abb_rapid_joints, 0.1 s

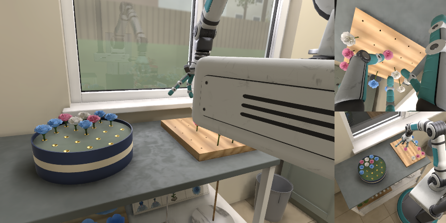R joints 24 36 102 2 40 15, 559 -219 187, 4 1 -100, 75 -66 2, 56, tips 0 -36 147, 112 -36 129, 21 29 147, -21 29 147, -113 -37 129. Torso joints 767. Base. Camera 8 370 347, 76 -59 -28, -61 -79 3
MoveAbsJ [24.4,36.1,102.3,2.2,39.9,14.9], vmax, fine, tool0;
g_MoveTo 56.0;
Set_thumb [0.0,-35.9,146.6];
Set_index [112.4,-36.4,129.4];
Set_middle [21.3,29.4,146.6];
Set_ring [-20.8,29.2,147.0];
Set_little [-112.7,-36.7,129.3];
Set_torso [766.6];
Set_base [0.0,0.0,0.0];

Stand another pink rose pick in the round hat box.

MoveAbsJ [25.8,40.4,101.1,1.9,36.8,13.7], vmax, fine, tool0;
g_MoveTo 55.6;
Set_thumb [0.0,-35.9,146.5];
Set_index [111.9,-36.4,130.1];
Set_middle [21.4,29.5,146.5];
Set_ring [-20.7,29.3,147.0];
Set_little [-111.8,-36.8,129.9];
